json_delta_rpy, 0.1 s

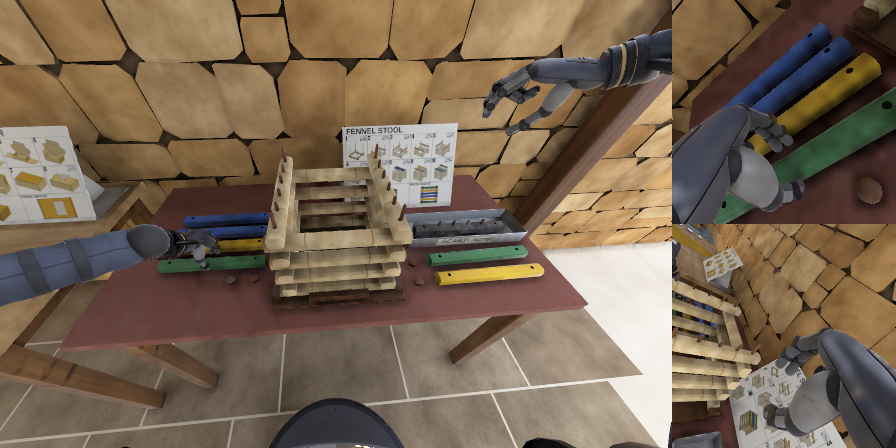R 589 -339 400, 22 40 -89, 42 78 45, 43, tips 15 18 124, 24 76 125, 7 76 125, -10 40 66, -21 39 59. L 531 359 33, 0 0 -100, -100 -5 0, 41, tips 15 -19 124, 24 -75 126, 6 -75 125, -10 -40 66, -21 -39 60. Base. Head -1 45. Camera 131 -1 569, 71 -1 -71, -2 -100 0

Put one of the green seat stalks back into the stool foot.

{"left": {"position": {"x": 0.1, "y": 0.0, "z": -4.8}, "grip": 0.41, "thumb": {"thumb_x": -0.1, "thumb_y": -2.2, "thumb_z": 0.0}, "index": {"index_x": 0.0, "index_y": 3.7, "index_z": 0.0}, "middle": {"middle_x": 0.0, "middle_y": 2.1, "middle_z": 0.0}}}
